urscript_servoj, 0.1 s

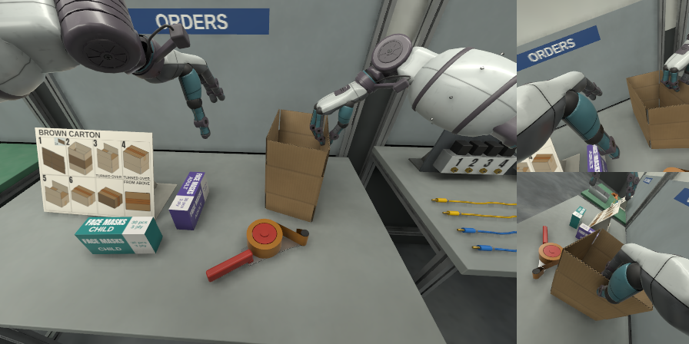R joints 113 48 -69 85 110 -78 -45, 795 -212 264, 0 1 -100, 17 99 1, 0, tips 22 49 153, 29 67 154, 7 66 154. L joints 146 57 -99 123 65 -57 76, 717 113 383, 21 -29 -93, -97 8 -25, 119, tips 21 14 152, 30 -129 154, 6 -130 155. Torso joints 386. Base. Head 0 38. Camera 238 0 568, 79 0 -62, 0 -100 0
servoj([1.9801, 0.8384, -1.2009, 1.4762, 1.9157, -1.3690, -0.7818]) # right
rq_move(255) # right
set_thumb([0.022, 0.049, 0.153]) # right
set_index([0.029, 0.067, 0.154]) # right
set_middle([0.007, 0.066, 0.154]) # right
servoj([2.5532, 0.9933, -1.7365, 2.1498, 1.1420, -1.0034, 1.3301]) # left
rq_move(0) # left
set_thumb([0.021, 0.014, 0.152]) # left
set_index([0.030, -0.129, 0.154]) # left
set_middle([0.006, -0.130, 0.155]) # left
set_torso([0.386])
set_base([0.000, 0.000, 0.0000])
set_head([-0.0017, 0.6628])

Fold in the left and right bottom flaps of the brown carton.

servoj([1.9832, 0.8225, -1.1992, 1.4491, 1.9236, -1.3982, -0.8274]) # right
rq_move(254) # right
set_thumb([0.025, 0.075, 0.141]) # right
set_index([0.029, 0.050, 0.147]) # right
set_middle([0.006, 0.056, 0.149]) # right
servoj([2.5537, 0.9934, -1.7360, 2.1510, 1.1423, -1.0038, 1.3310]) # left
set_thumb([0.022, 0.014, 0.151]) # left
set_middle([0.006, -0.129, 0.155]) # left
set_base([0.000, 0.000, 0.0001])
set_head([0.0003, 0.6625])
